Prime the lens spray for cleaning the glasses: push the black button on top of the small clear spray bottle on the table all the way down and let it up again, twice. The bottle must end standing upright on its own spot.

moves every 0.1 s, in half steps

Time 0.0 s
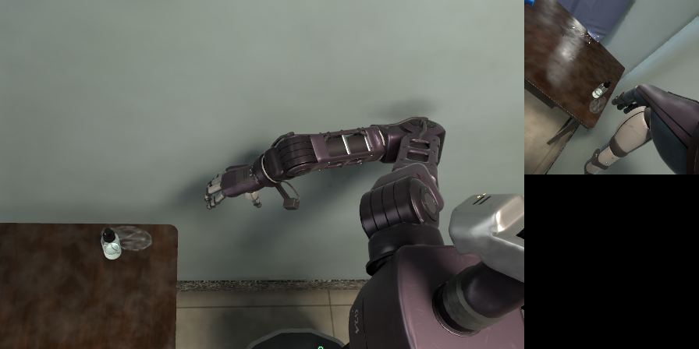C560 R521750373500600500400500492080t513490603i518589604m503590605r489590602l476588586e608712395

R500500497
Rt506503501i500503499m500501500
Rt531522501i501508497m500508499r500503499
Rt549548489i503521488m500521494r499511496l498504498
Rt542569472i504526481m500528489r497523487l495508494
Rt509574461i504523481m500525486r496526483l492513488
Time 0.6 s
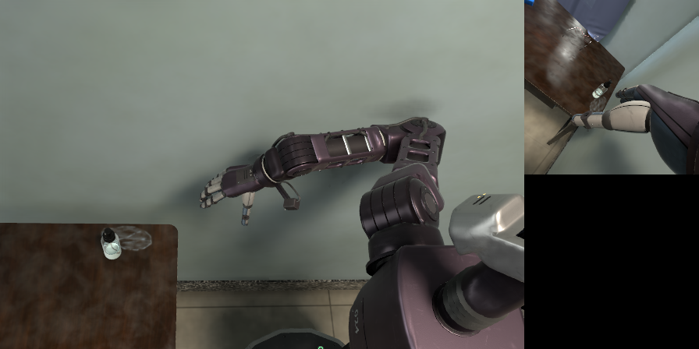C560 R521750373500600500400500492071t554520600i520603597m503604602r489597600l475589585e608712395

Rt488553469i502512488m500518487l492512488
Ri501504496m501508493l495506494
Rt491509495i499499501m500501499r500503497l498502497
Rt496496504i494480515m500478513r500492507l499499501
Rt493483510i492451523m499439513r502454517l501481510
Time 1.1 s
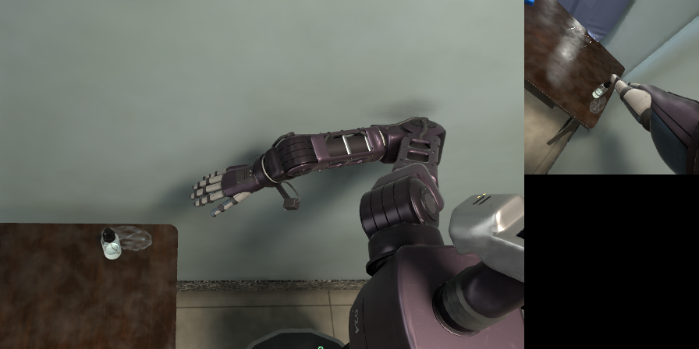C560 R521750373500600500400500492020t550584565i520613590m503620593r486619585l468598577e608712395

Rt485471509i494433517m501418484r505422498l508448505
Rt475463501i498447506m502437461r506428464l513438480
Rt477469494i500471498m502472462r504461456l511456465
Rt484479496l507485471
Rt491490498i500496499
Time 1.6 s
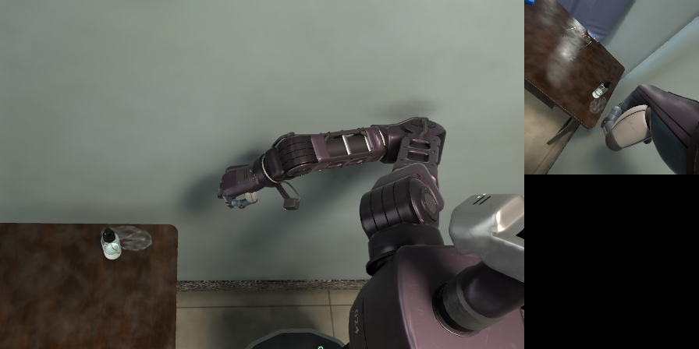C560 R521750373500600500400500492000t523541570i514545606m505537564r492534558l481532556e608712395

R497500498t497498498i500496499r500500497l501500495
R481506495499504504500t499499499l500500497
R459514491499510512500t499499498i500498499
R433524485498514519500
R411532484498518522500
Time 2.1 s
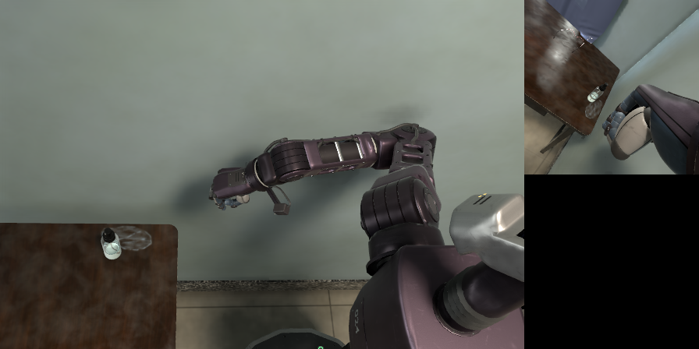C560 R516751372495600499400495496000t519537568i514540605m505537563r492534555l481532551e604717393

R398536484497518520500i500499500
R397534486495516516500i500498500
R396534487496514512500i500499500
R395532489495512509500
R393532490497510508500i500501500
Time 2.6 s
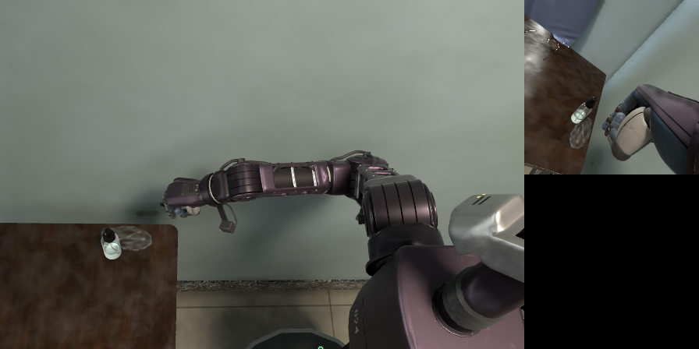C560 R491760369481598498402482510000t518537568i515539604m505537563r492534555l481532551e584733384

R395532492496510505500
R394534493496508502500
R394534493496506502500
R404532493i500501501
R424526494499502502500
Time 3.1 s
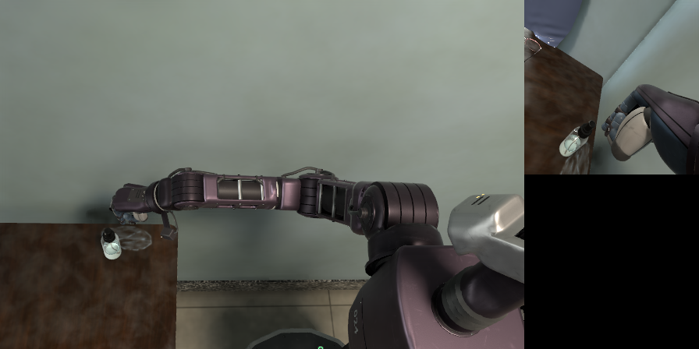C560 R462769367479598495404480517000t518537568i515538604m505537563r492534555l481532551e561738375

R452516496499502502500
R481506498i499502501
R497500498
hold
hold
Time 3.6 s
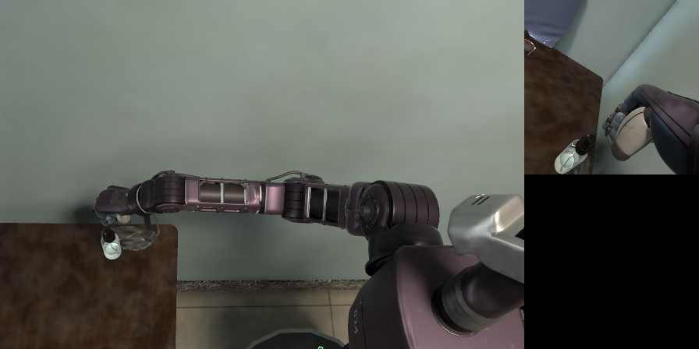C560 R456771367478597495404479518000t518537567i514540605m505537563r492534555l481532551e555738372

hold
R501502498
R502516501
R502532504
R502536501502500501500
R501530498
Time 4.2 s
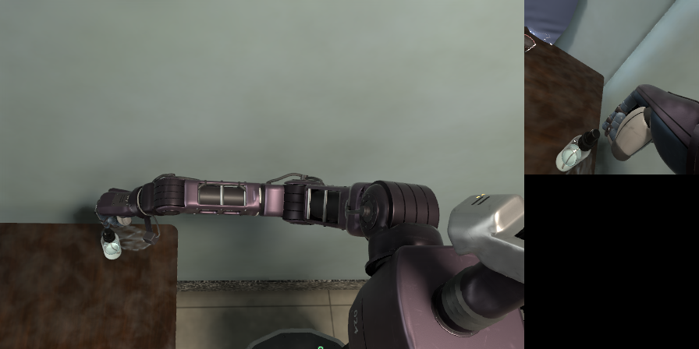C560 R456776368478597495404479518000t518537567i514540604m505537563r492534555l481532551e555739371

R501526498
R501526498
R501526498
R501526498
R501530498
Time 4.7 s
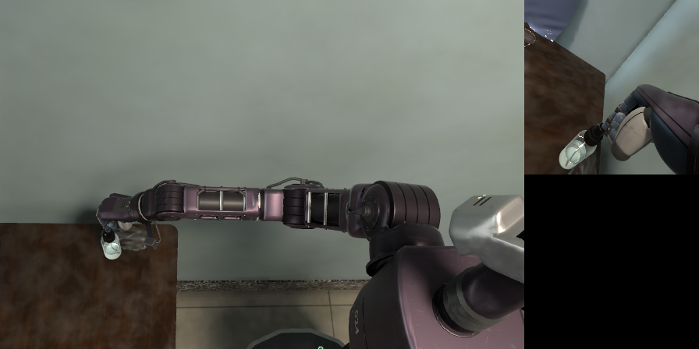C560 R456782368477597495404478518000t518537567i515539604m505537563r492534555l481532551e555740370

R501530498
R501528498
hold
Ri500502501
Ri500503501
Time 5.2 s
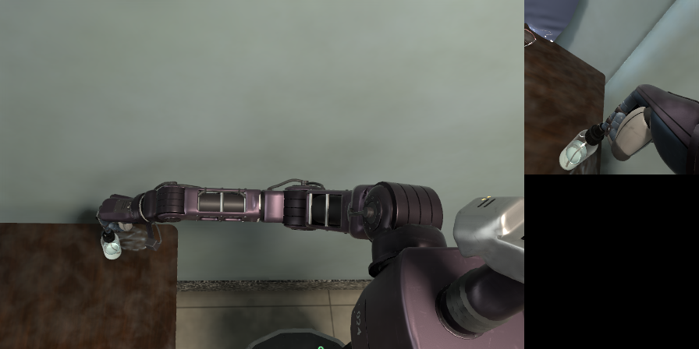C560 R456782368475597495405477518000t518537567i515539604m505537563r492534555l481532551e555740369

hold
R502520497
R502508497
R501496498
R501486498i499501500
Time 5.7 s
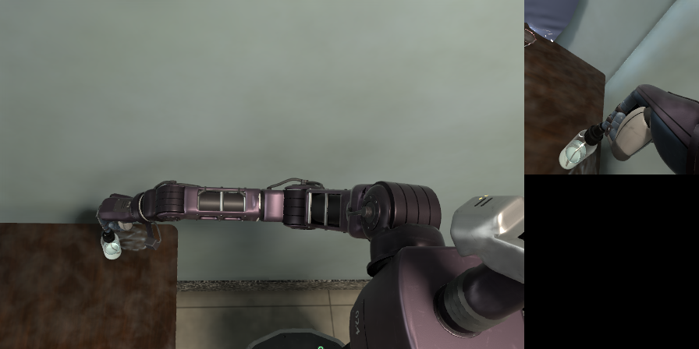C560 R456781368476597495404478518000t518537567i515540605m505537563r492534555l481532551e555740370

R501486498
R500490497i499500500
R501496498i500499500
R501508498
R501518498
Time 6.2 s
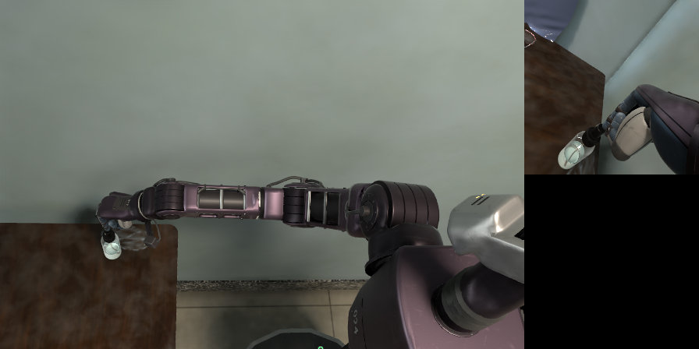C560 R456780368478597495404479518000t518537567i514541605m505537563r492534555l481532551e555739370

R500524497
R502528497
R501532498
R501530498
hold
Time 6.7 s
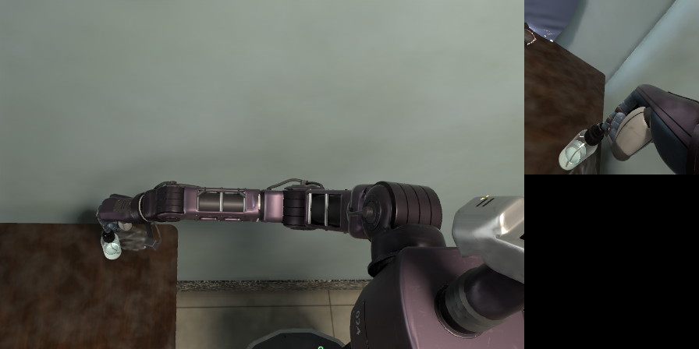C560 R456782368476597495404477518000t518537567i515539604m505537563r492534555l481532551e555740369

hold
R502514497i500501500
R502498497
R501476498i500502501
R504458498i500501500
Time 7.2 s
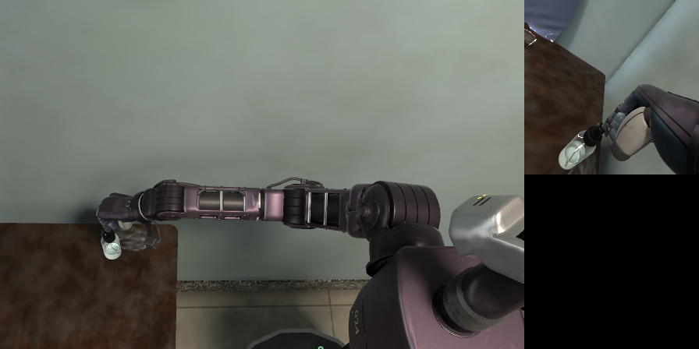C560 R456780368477597495404479518000t518537568i515539604m505537563r492534555l481532551e555740370

R509436495i500502501
R521424493
R529430492i500501500
R532444492
R522470494
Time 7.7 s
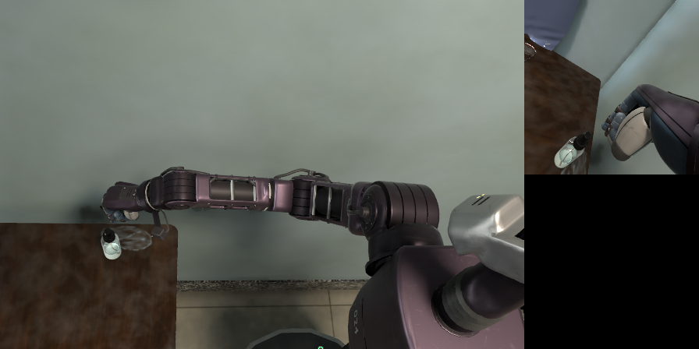C560 R461765367477597496404479518000t518537568i515538604m505537563r492534555l481532551e559738374

hold
R501498498i499500500
Ri499502501
Ri500501501
Ri500502501
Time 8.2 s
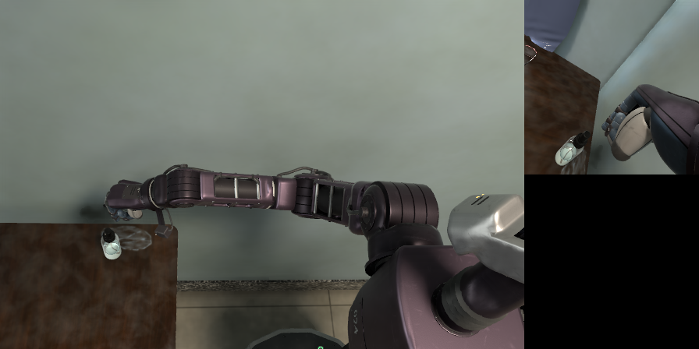C560 R462763367478597495404479518000t518537568i515539604m505537563r492534555l481532551e560738375

hold
R501500496
hold
hold
hold
hold
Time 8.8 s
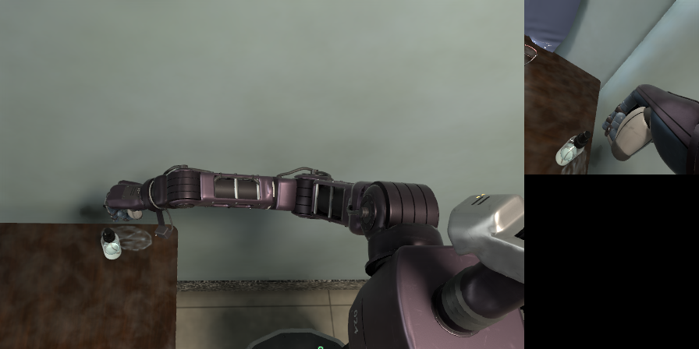C560 R462763366478597495404479518000t518537567i515540605m505537563r492534555l481532551e560738375

hold
hold
hold
hold
hold
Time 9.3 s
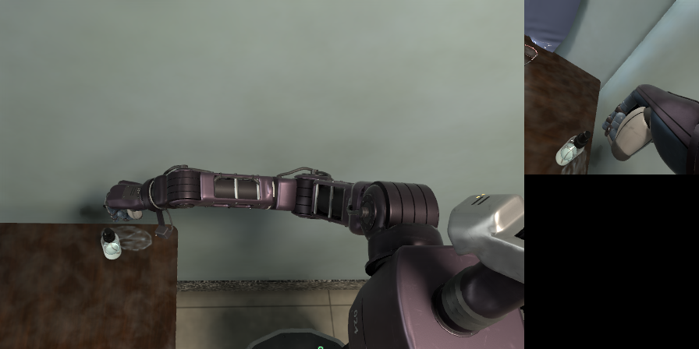C560 R462763366478597495404479518000t518537567i515540605m505537563r492534555l481532551e560738375

done
